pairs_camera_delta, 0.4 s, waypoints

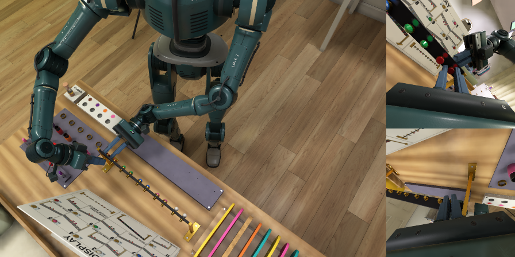R -321 114 998, 59 23 77, -72 -28 64, 6. L -295 88 1015, -62 69 -37, -65 -72 -26, 16. Base. Camera 1037, -3 -48 -88

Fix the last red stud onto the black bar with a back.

R: position x=+2 y=-2 z=+1 grip=+1 | L: position x=+0 y=+1 z=-1 rotation rx=+0.0 ry=-0.1 rz=-0.2 grip=-16 | base forward=+0 left=+0 turn_left=+0.0
